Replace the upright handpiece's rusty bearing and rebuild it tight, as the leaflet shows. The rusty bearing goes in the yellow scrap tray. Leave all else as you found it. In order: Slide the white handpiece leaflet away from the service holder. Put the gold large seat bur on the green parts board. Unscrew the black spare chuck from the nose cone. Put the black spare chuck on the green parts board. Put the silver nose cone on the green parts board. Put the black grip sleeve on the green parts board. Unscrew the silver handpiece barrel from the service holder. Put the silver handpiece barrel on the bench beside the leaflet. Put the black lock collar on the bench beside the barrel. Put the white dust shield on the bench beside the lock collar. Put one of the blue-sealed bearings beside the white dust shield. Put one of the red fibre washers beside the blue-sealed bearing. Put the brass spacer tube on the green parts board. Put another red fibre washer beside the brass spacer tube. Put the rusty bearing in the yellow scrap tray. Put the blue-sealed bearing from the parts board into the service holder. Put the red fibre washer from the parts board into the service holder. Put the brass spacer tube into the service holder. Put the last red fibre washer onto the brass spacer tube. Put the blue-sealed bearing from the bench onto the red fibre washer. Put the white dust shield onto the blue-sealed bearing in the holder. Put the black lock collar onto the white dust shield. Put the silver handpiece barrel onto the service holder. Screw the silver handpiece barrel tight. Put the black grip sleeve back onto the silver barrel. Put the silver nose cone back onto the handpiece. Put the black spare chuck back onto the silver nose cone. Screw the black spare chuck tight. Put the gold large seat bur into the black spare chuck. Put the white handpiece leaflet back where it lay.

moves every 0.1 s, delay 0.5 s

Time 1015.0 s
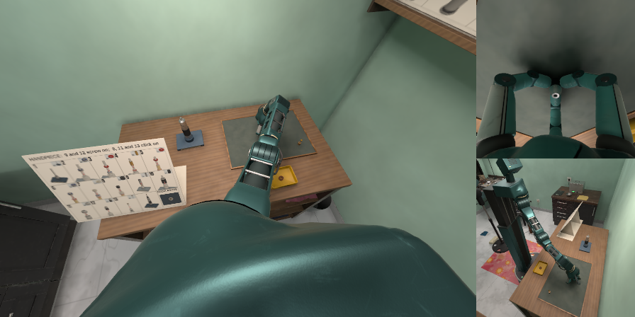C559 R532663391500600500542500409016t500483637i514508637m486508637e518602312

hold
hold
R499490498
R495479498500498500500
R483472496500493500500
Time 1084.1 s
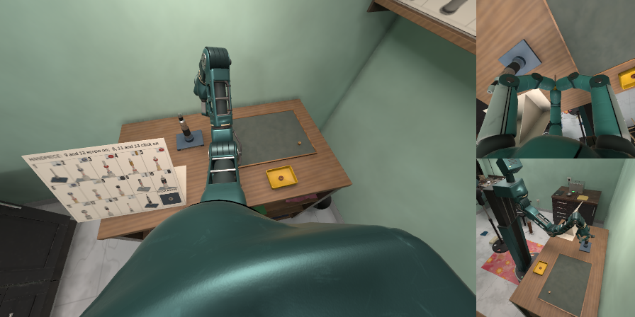C559 R466612376500600500569499427004t500489635i508505635m491505635e484601316

R473502500500496501500
R488501500
R497500499
R501499499
hold
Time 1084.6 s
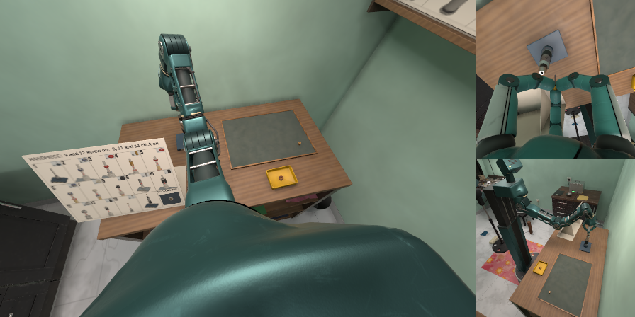C559 R439608378500600500577500437004t500489635i508505635m491505635e469592317

R500500499501500500500
R501501499502500500500
R501501498504500500500
R501501498504500500500
R501501498504500500500
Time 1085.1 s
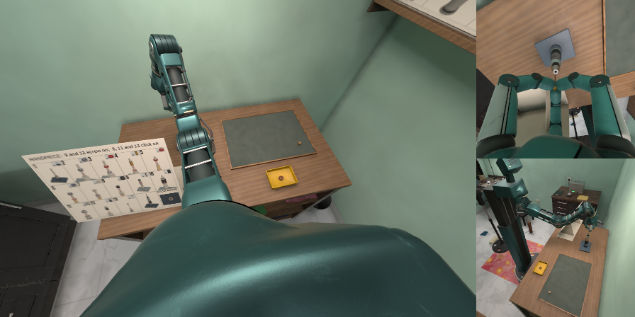C559 R435608378500600500579500438004t500489635i508505635m491505635e467591317

R501501499504500500500
R501502499504500500500
R501503499
R501504498
R501505498
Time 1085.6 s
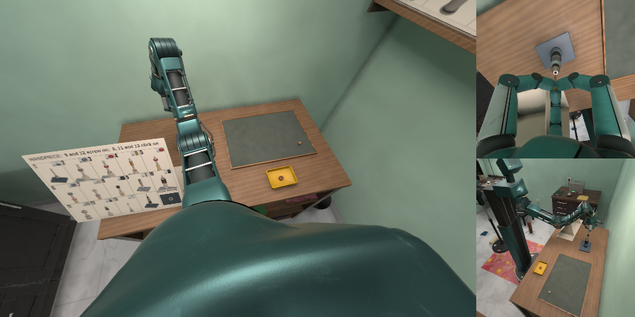C559 R436609378500600505579503438004t500489635i508505635m491505635e467594316

R500505499
hold
R500501499
hold
hold
